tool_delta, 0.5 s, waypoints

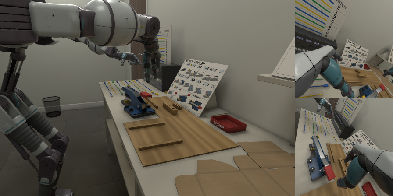R 22 167 881, 0 100 0, 40 0 92, 45, tips 21 13 153, 21 103 155, 9 54 93. L -113 161 1355, 28 44 -85, -95 0 -31, 83, tips 22 14 152, 21 -125 154, 9 -55 93. Camera 385, 0 30 96, 100 0 0

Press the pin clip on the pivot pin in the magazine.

R509424484500501536530t500478500i500522500m500500501 L500500500500500500499t499500500i500496498m500500500
